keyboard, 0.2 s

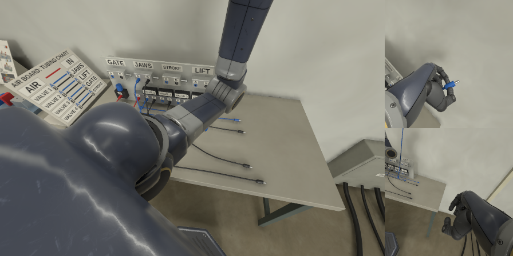R 570 245 -215, -28 90 35, 30 -26 92, 10, tips 17 29 106, 18 64 108, 6 44 74, -10 40 66, -21 39 59. L 195 -23 472, 83 9 55, 56 0 -83, 2, tips 19 -34 106, 19 -57 107, 7 -45 63, -10 -43 56, -22 -42 51. Base. Head 50 50. Camera 1516, 0 77 64, 100 0 0

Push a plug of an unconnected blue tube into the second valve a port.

R> x1 L> x2
